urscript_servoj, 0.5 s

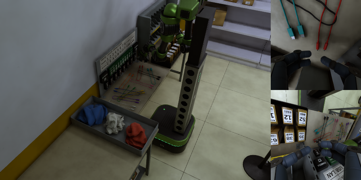R joints 38 -16 142 -1 -108 -137, 301 -319 315, 10 46 -88, -24 87 43, 22, tips 0 -20 130, 12 19 130, -12 19 130. L joints -49 17 63 -38 -64 -92, 466 -150 77, 4 -18 -98, 92 39 -3, 22, tips 0 20 129, 12 -19 131, -12 -19 131. Torso joints 760. Base. Camera -428 1687 1490, 35 -66 -67, -88 -48 1
servoj([0.6677, -0.2847, 2.4827, -0.0176, -1.8863, -2.3991]) # right
rq_move(210) # right
set_thumb([0.000, -0.020, 0.130]) # right
set_index([0.012, 0.019, 0.130]) # right
set_middle([-0.012, 0.019, 0.130]) # right
servoj([-0.8616, 0.2961, 1.1062, -0.6594, -1.1157, -1.5978]) # left
rq_move(211) # left
set_thumb([0.000, 0.020, 0.129]) # left
set_index([0.012, -0.019, 0.131]) # left
set_middle([-0.012, -0.019, 0.131]) # left
set_torso([0.760])
set_base([0.000, 0.000, 0.0000])

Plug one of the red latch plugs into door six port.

servoj([0.6687, -0.2844, 2.4825, -0.0177, -1.8862, -2.3993]) # right
set_thumb([0.000, -0.021, 0.130]) # right
set_index([0.012, -0.018, 0.130]) # left
set_middle([-0.012, -0.018, 0.130]) # left
set_base([0.000, 0.000, -0.0003])
